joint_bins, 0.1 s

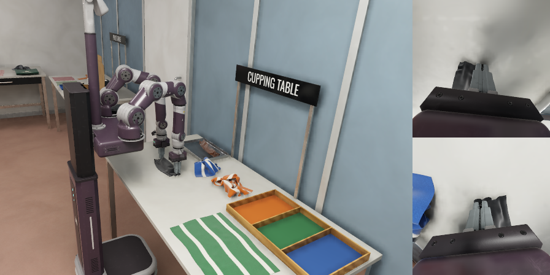R joints -16 49 32 99 -7 -1 -67, 362 -100 26, 0 0 -100, -100 0 0, 6. L joints -12 35 57 83 3 5 -81, 360 126 25, 0 0 -100, 100 0 0, 3. Torso joints 805. Base. Camera -402 -1577 885, 51 78 -36, 85 -52 6

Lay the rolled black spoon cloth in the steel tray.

128 128 127 128 128 128 128 19 128 128 128 128 128 128 128 0 128 128 130 128
